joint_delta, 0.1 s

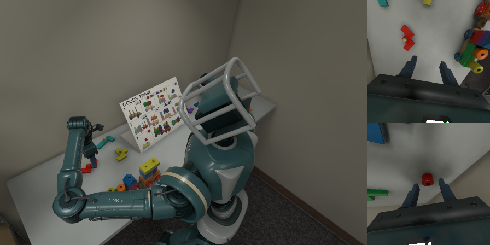R joints 87 63 -121 35 -93 48 -122, 466 -778 33, 15 -54 -83, 96 27 0, 50. L joints 90 43 -80 89 -91 100 -56, 510 229 165, 0 0 -100, -98 20 0, 58. Torso joints 404. Base. Camera -110 532 938, 37 -65 -66, -83 -55 8

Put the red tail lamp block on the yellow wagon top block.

R470484509470520486488500 B500500500
